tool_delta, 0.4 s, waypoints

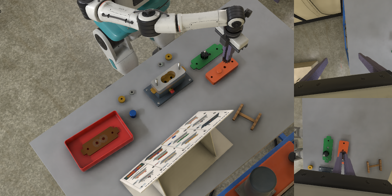R 236 1526 920, 0 100 0, 61 0 -79, 9. L 511 1504 1215, 0 100 0, -76 0 -65, 128. Base. Camera 2562, -5 90 43, 100 6 0

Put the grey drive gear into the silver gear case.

R491497431500500500491 L500500500 B500500500
